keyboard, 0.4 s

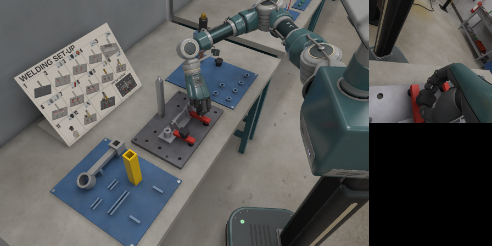R 68 770 745, 0 100 0, 37 0 -93, 31, tips 15 22 124, 24 68 125, 6 69 125, -10 42 56, -22 41 51. Base. Camera 860, 0 76 65, 100 -1 0

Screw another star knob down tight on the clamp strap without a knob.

> d1 f10 x15 thumb -2 0 0 index -1 -1 -1
